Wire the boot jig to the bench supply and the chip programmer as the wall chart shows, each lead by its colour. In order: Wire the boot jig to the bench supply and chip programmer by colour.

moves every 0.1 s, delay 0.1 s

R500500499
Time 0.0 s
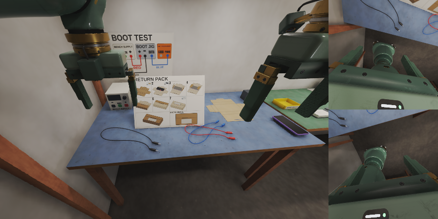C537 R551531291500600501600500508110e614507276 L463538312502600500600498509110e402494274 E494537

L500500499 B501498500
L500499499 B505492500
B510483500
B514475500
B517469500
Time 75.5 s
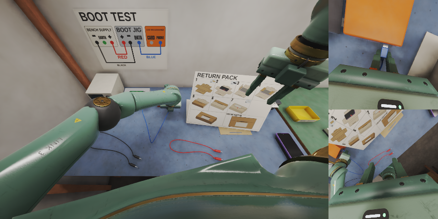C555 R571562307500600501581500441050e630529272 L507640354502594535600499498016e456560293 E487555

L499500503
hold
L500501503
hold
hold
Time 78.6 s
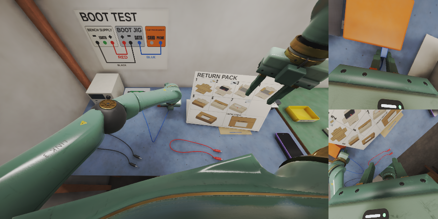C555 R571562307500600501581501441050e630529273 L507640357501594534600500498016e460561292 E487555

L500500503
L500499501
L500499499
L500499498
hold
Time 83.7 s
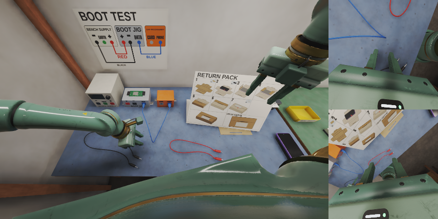C555 R571561307500600501581501441050e630529272 L468631296540592500502499400030e386543279 E487555

L486508478499517500500e491504490
L487508478499517500500e490509488
L488508480500515500500
L490506484500512500500
L492504489500509500500
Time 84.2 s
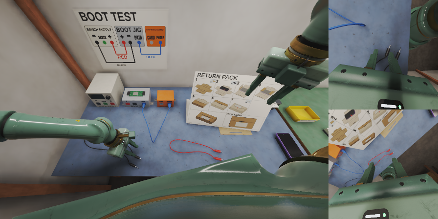C555 R571562307500600501581500441050e630529272 L461636285538592488472499404030e382546274 E487555

L494503492500507500500
L497501496
hold
hold
L501502500
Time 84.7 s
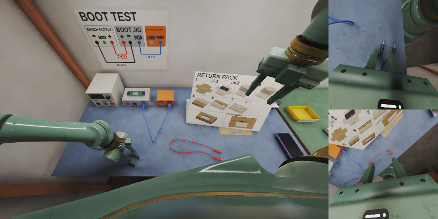C555 R571562307500600501581500441050e630529272 L458637283537592485465499406030e381546273 E487555

L502506499500501500500
L502509498500502500500
L503512498500502500500
L504513498500502500500
L504513498
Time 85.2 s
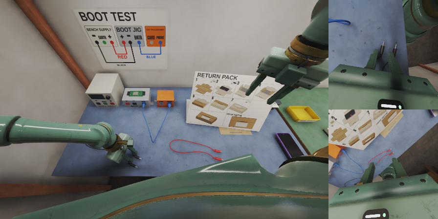C555 R571562307500600501581500441050e630529272 L460642282537592484462499408030e383550274 E487555

L503511499500501500500
L502508499
hold
L500501500
hold
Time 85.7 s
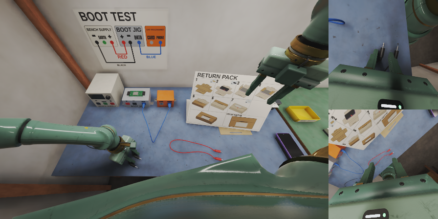C555 R571562307500600501581500441050e630529272 L461646282537592483461499408030e385553275 E487555

hold
L500499502
L501499504501499499500
hold
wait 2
L500500500500500500470
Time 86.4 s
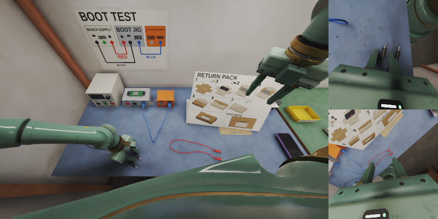C555 R571562307500600501581500441050e630529272 L461646283538591484462500408030e385553275 E487555

hold
hold
hold
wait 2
L500495500500499500500
L500490501500498501500
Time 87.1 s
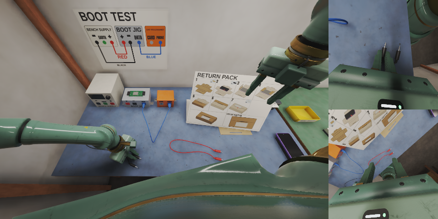C555 R571562307500600501581500441050e630529272 L461646283537591484462500408010e384552275 E487555

L499484503500498501500
L499480504500497500500
L498478508500494500500
L496479512499492500500
L492484518499489500500
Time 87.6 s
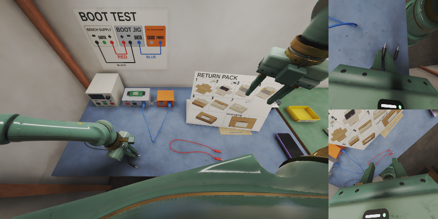C555 R571562307500600501581500441050e630529272 L460636286538592488470500405010e382545274 E487555

L488491521500487500500
L486495523500485500500
L485496525500485500500
L485497525501484500500
L485497525501484500500
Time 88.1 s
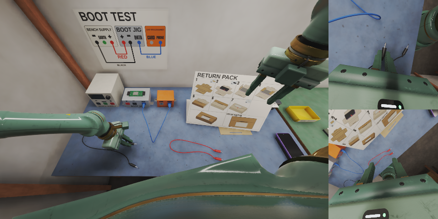C555 R571562307500600501581500441050e630529272 L454632298540592497495499400010e378542270 E487555

L485498524500484500500
L484499524500484500500e498495498
L483499523501484500500
L481498522501485501500
L481499521500484501500
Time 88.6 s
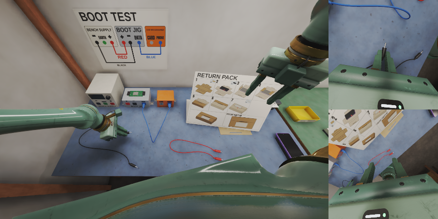C555 R571562307500600501581501441050e630529272 L445631311539592509524500403010e376541268 E487555

L481500520500484500500
L480500518500484500500
L479500516501484500500
L479500516501484500500
L478501515500485500500
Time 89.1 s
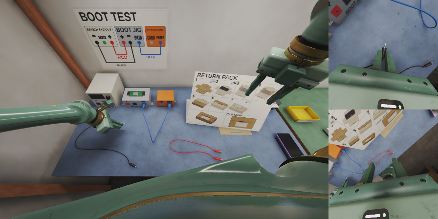C555 R571562307500600501581500441050e630529272 L436631320535592519549500413010e375541266 E487555

L477501514500485500500
L477501513500484500500
L477502512501484500500
L476502512501484500500
L476502512500484500500
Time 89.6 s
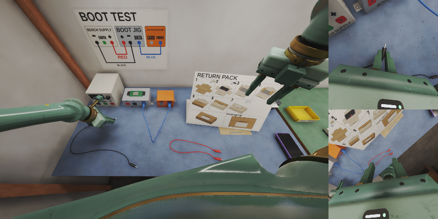C555 R571562307500600501581501441050e630529272 L424632327528592529572500431010e373541264 E487555

L477501512500484501500e500498501
L477501512500485501500e500498501
L477501512500485500500e500499500
L476501512500484500500
L475501511500484500500
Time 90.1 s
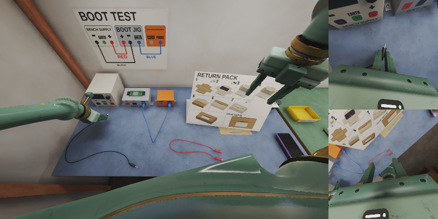C555 R571562307500600501581501441050e630529272 L410633335518592536590499457010e373541263 E487555

L475502511501485500500
L476503513501485501500
L476505517500485501500
L478505521500486500500
L481504521501489500500
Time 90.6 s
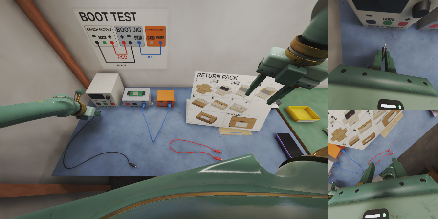C555 R571562307500600501581500441050e630529272 L399635342507592540598500482010e374543265 E487555

L485503518501491501500
L489502514501493501500
L492501510500495500500
L496500505500498500500
hold
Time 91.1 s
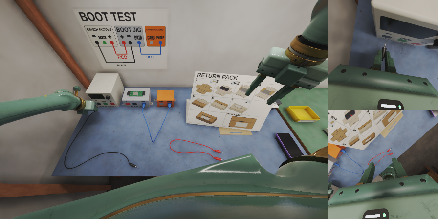C555 R571562307500600501581500441050e630529272 L391637351501591541600500498010e379546270 E487555

L500499500
hold
L500500500
L500500501
L501500502
L502501503
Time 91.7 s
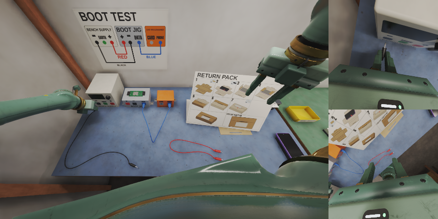C555 R571562307500600501581500441050e630529272 L391637351501591541600500498010e379546270 E487555

L502501504
L501500504
hold
L500500501
hold
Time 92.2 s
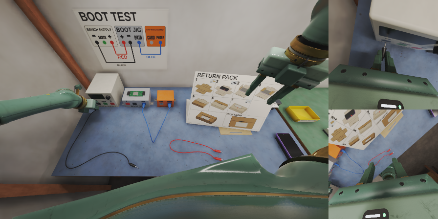C555 R571562307500600501581500441050e630529272 L391638353501591541600500498010e380547272 E487555

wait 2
L500499500
L501499501
L501499502
L500499503
L500499503
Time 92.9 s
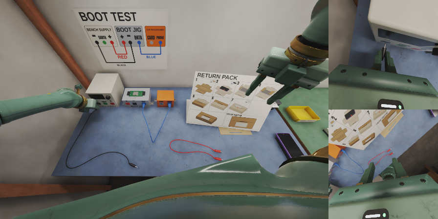C555 R571562307500600501581500441050e630529272 L392637354501591541600500498010e381547272 E487555

L501499503
L501499503
L501499503
hold
L501499501
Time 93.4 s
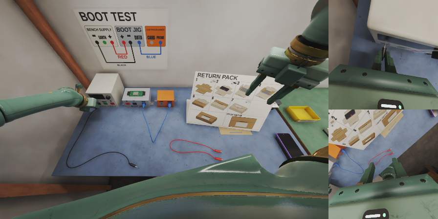C555 R571562307500600501581500441050e630529272 L392637355500591540600500498010e382548273 E487555

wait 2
L501499501
L501499502
L501499504
L501499505
L501499505
L500498506
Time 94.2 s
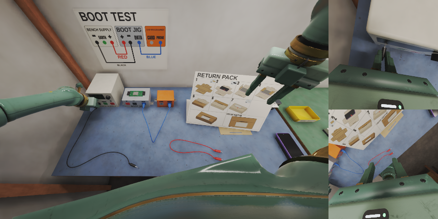C555 R571562307500600501581500441050e630529272 L392637356500592540600500498010e383548274 E487555

L500498506
L500498507
hold
L501498505
hold
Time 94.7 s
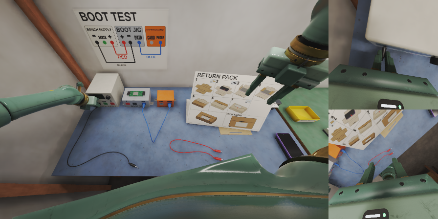C555 R571562307500600501581500441050e630529272 L392637358501592540600500498010e384549275 E487555

hold
hold
L500498505
L500498506
hold
hold
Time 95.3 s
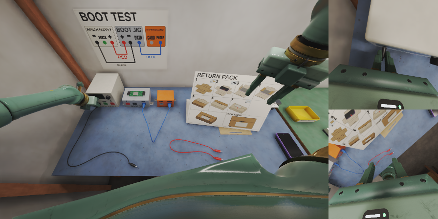C555 R571562307500600501581501441050e630529273 L391637358501592539600500498010e384549276 E487555

hold
L500499504
L500499502e499496501
L501499500
L501499498
L501499497
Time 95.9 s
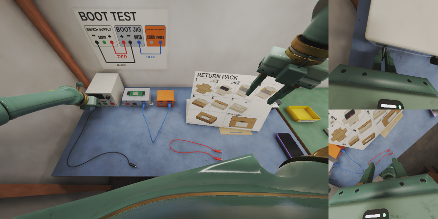C555 R571561307500600501581500441050e630528272 L392637357500591541600500498010e383547275 E487555

hold
hold
L501499497500501500518
hold
L500499499500500500500
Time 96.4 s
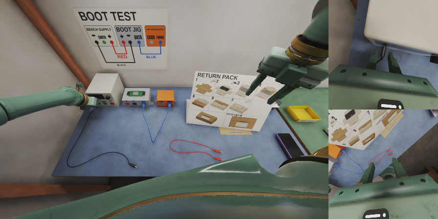C555 R571561307500600501581501441050e630529272 L392637357500591541600501498028e383547275 E487555

hold
L500499499
L500494497
L499488494
L500481490
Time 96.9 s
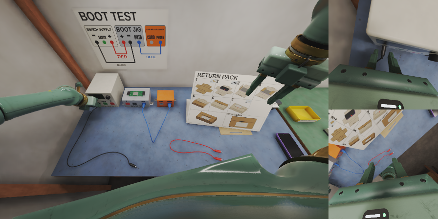C555 R571561307500600501581500441050e630529272 L392635356500591541600501498028e382547274 E487555

L500477488
L501478490
L501484493
L501491496
hold
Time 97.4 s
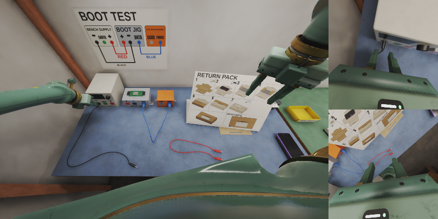C555 R571561307500600501581500441050e630529272 L392626352500591541600501498028e376539269 E487555

hold
hold
L505499498500502500500
L511498495500504500500
L517497493500507500500
L522498491500509500500
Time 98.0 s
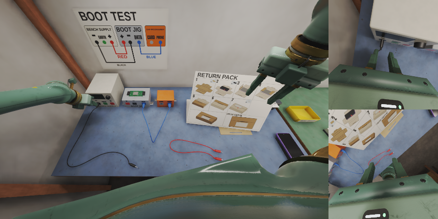C555 R571561307500600501581500441050e630529272 L395625350502591541600501494028e376538268 E487555

L530497489499512500500e500495500
L535496487499514499500e500494500
L537496485500515499500e501495502
L537497484500515500500e500497500
L536498484499515500500e501499501
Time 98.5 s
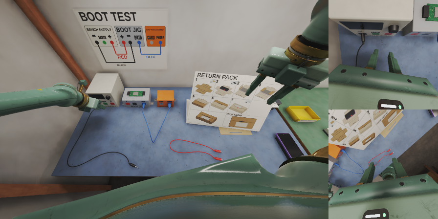C555 R571562307500600501581500441050e630529272 L412624343512591539595500470028e375536268 E487555

L533499484499515499500e502500503
L529499482499516499500
L527500481500516499500
L525501480500516500500
L524503479500516500500
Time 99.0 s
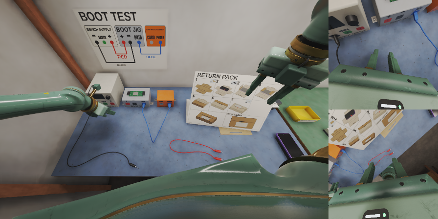C555 R571562307500600501581500441050e630529272 L428623334523591533583500444028e376536268 E487555

L522504478500516500500
L520504477499516499500
L519504478499517499500
L518504479500517500500
L518504478500517500500
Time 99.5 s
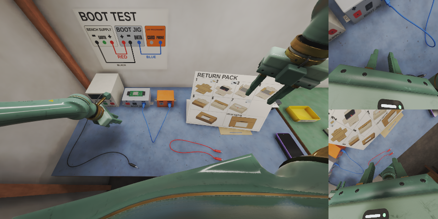C555 R571562307500600501581500441050e630529272 L438625324531592525565499424028e375538268 E487555

L517504477500516500500
L518504477500516500500
L518504477500517500500e504500505
L517505477500517500500
L516505476499516500500
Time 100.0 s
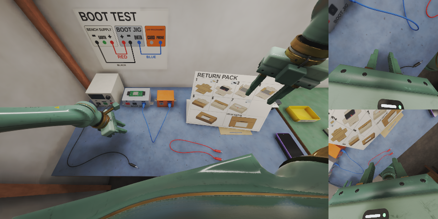C555 R571562307500600501581500441050e630529272 L448628311538592514535500406028e377539269 E487555

L515505474499516500500
L512505474500517500500
L509507473500517500500
L507509471500516499500
L505509470500516500500e497512494
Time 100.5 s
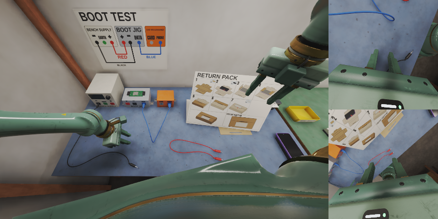C555 R571562307500600501581500441050e630529272 L454632297540592501505499400028e378542270 E487555

L502509469500517500500e496514492
L501509468499517500500
L501509469499516500500
L500508473500514500500
L500508477500511500500e498509494
